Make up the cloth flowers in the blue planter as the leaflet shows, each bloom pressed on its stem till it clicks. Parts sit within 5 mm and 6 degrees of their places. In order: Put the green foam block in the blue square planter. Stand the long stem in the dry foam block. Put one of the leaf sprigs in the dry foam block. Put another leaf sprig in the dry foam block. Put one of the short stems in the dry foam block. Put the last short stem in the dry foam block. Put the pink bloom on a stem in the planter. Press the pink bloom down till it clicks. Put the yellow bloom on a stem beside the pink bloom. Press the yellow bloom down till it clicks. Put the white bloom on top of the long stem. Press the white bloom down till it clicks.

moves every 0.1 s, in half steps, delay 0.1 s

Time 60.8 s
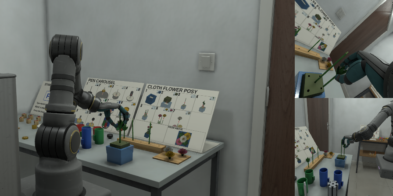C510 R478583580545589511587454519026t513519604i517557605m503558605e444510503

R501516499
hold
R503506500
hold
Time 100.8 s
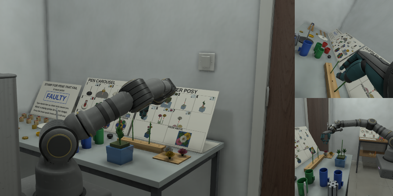C510 R498581613469592522476469592004t512525604i514548605m505535586e495543506

Rm500501505
Rm499502505
Rm499502505
R504500504500504497500m500502505
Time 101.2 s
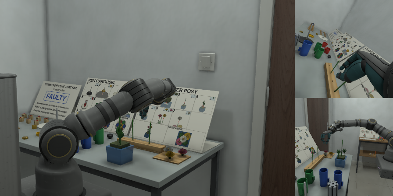C510 R498581613469592522476469592006t512525604i514548605m504538593e495543506

R507502510499508493500m500502505
R513504520496514487500m500503505
R518506529497520481500m500503505
R525508539495526477500m500503505
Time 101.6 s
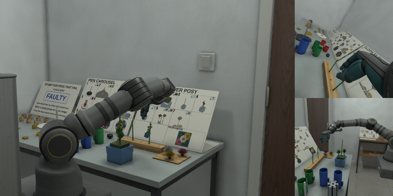C510 R500582615474594523480472594007t512525604i514548605m504541599e493541507

R530512545494530473500m500504505
R530514548494530473500m500504504
R530514545494528473500
R527514538495522480500
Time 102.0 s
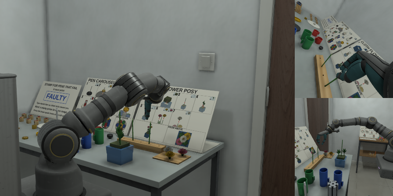C510 R505584622491597522491477597009t512525604i514548605m504545605e488539513

R520512528496516484500
R512508519
hold
R503502503
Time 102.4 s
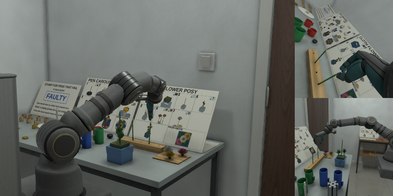C510 R508586626499598521496479598009t512525604i514548605m504545605e486539517

hold
hold
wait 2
R501510499
R501522499
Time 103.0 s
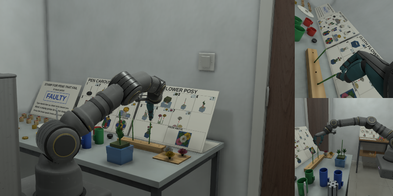C510 R508586626499598521496479598009t512525604i514548605m504545605e485539517

R499536499
R499544499
R499542496
R500534494
